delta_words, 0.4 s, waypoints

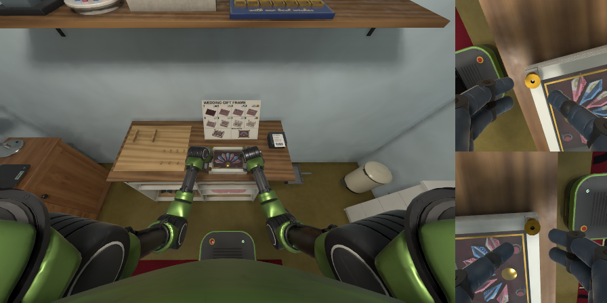R 115 865 439, 1 100 -4, 3 -4 -100, 38, tips 0 -28 145, 12 27 147, -12 27 147. L -122 863 438, -1 100 -5, 37 5 93, 37, tips 0 28 146, 12 -27 147, -12 -26 146. Base. Head 0 57. Camera 1786, 0 85 53, 100 0 0

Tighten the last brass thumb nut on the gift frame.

R down 16 away 1 cw 2 open 1t500500500i500500500m500500500 L left 1 down 19 away 2 tipaway 0 open 1t500500500i500500500m500500500 B500500500
